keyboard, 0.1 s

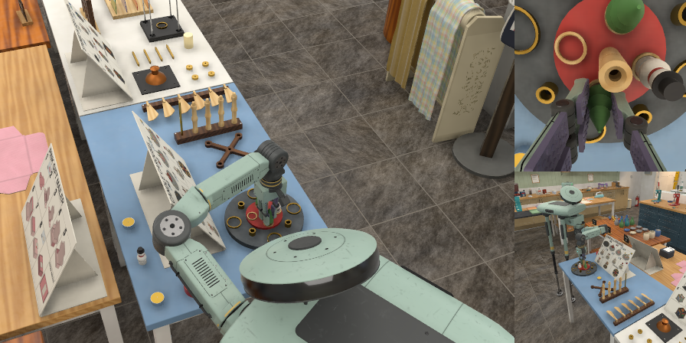R 67 1364 1219, 0 100 0, 84 0 54, 21. Base. Camera 1430, 2 70 72, 100 -2 0

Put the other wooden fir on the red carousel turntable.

> z22
